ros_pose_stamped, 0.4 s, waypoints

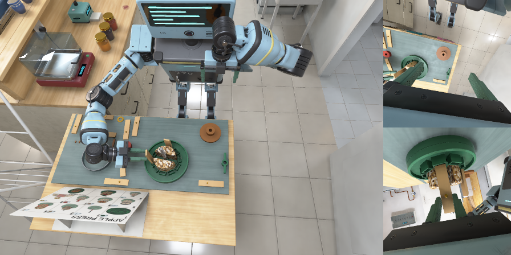R 584 -192 138, -16 90 -39, -98 -17 0, 27. L 344 123 396, 0 0 -100, 0 100 0, 110. Base. Camera 893 87 1051, -45 -7 -89, -8 100 -4
right_pose: {position: {x: 0.5843, y: -0.1917, z: 0.1378}, orientation: {x: -0.639, y: 0.537, z: 0.423, w: 0.352}}
right_gripper: {position: 0.0267}
left_pose: {position: {x: 0.3443, y: 0.1231, z: 0.3958}, orientation: {x: 0.000, y: 1.000, z: -0.001, w: 0.000}}
left_gripper: {position: 0.1100}
base: {forward: 0.0000, left: 0.0000, turn_left: 0.000}

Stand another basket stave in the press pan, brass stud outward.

right_pose: {position: {x: 0.5844, y: -0.1923, z: 0.1285}, orientation: {x: -0.639, y: 0.537, z: 0.423, w: 0.353}}
right_gripper: {position: 0.0000}
left_pose: {position: {x: 0.3443, y: 0.1230, z: 0.3958}, orientation: {x: 0.000, y: 1.000, z: -0.001, w: 0.000}}
base: {forward: -0.0002, left: 0.0001, turn_left: 0.000}
